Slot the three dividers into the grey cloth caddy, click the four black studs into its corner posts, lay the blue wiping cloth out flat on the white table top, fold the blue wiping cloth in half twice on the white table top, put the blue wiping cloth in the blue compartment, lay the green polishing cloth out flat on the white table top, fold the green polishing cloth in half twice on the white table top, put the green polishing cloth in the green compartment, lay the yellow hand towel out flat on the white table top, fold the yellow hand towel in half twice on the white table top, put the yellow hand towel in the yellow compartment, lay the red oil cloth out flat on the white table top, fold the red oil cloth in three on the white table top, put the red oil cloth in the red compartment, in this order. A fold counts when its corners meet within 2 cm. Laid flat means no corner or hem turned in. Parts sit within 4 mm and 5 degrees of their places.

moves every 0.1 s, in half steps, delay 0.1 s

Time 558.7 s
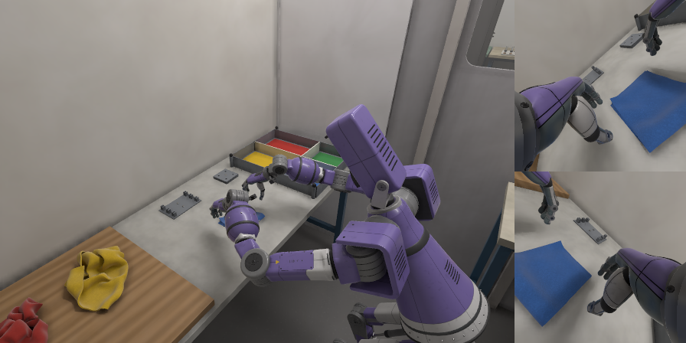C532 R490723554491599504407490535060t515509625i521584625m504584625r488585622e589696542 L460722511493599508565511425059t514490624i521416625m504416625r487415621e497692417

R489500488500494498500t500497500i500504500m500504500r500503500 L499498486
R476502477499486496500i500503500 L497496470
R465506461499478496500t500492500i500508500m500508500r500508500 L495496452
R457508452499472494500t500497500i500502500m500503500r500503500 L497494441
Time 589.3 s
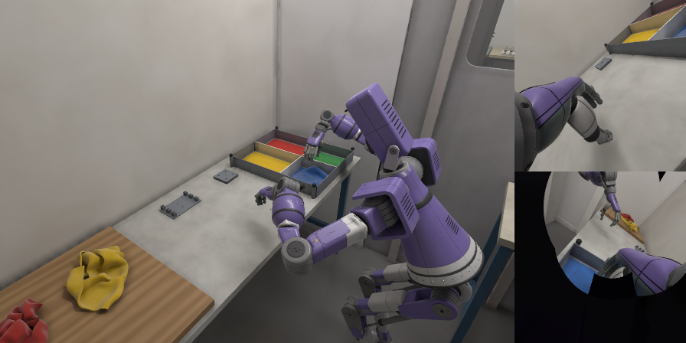C532 R570708619497600496433495426050t515514624i521579625m504579625r487580622e644686607 L507715523490599512561515422059t514490624i521416625m504416625r487415621e527688424

R502504502500522500500
R504506499500528500500i500501500
R504506499500532500500
R504506501500532500500t500499500i500501500m500501500r500501500
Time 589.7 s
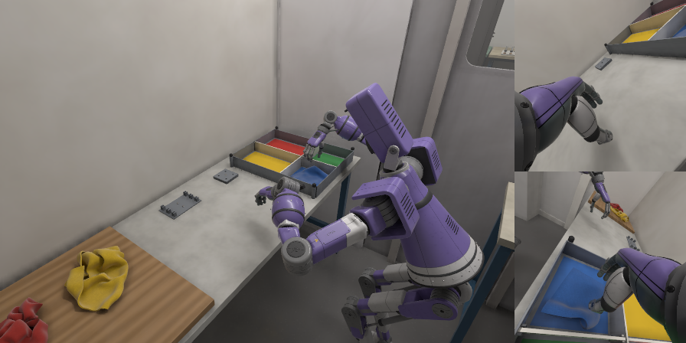C532 R571709619496600497421496439051t515514624i521580625m504580625r487580622e650687607 L507715523491599512561515422059t514490624i521416625m504416625r487415621e527688424

R502504502498532500500
R503506503498532500500i500501500e535496500
R505506503500530500500
R504506501500530500500t500499500i500501500m500501500r500501500
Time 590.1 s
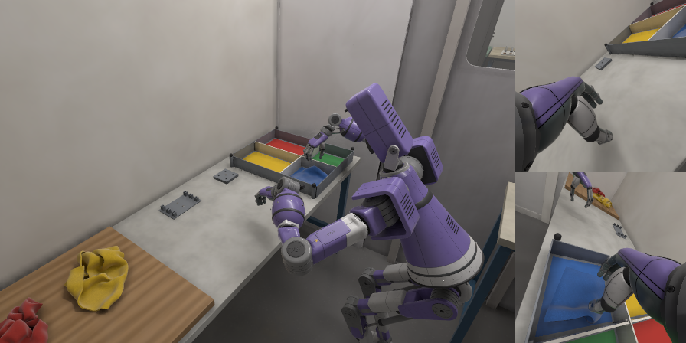C532 R571710619496600498408495460053t515513624i521581625m504581625r487581622e657688607 L507715523491599512561515422059t514490624i521416625m504416625r487415621e527688424

R504506501500532498500
R504506501500532498500i500501500r500501500
R504506501500532500500
R504506501500532500500t500499500i500501500m500501500r500501500
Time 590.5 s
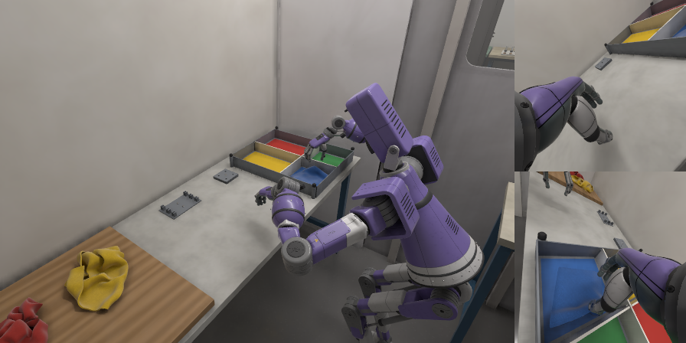C532 R572712620497600498401496484054t515512624i521582625m504582625r487582622e663687607 L507716523491599512561515422059t514490624i521416625m504416625r487415621e527688424

R502504502500530500500
R500506502500530500500t500499500i500501500r500501500
R502506500500532500500
R504504499502532500500t500499500i500501500m500501500r500501500
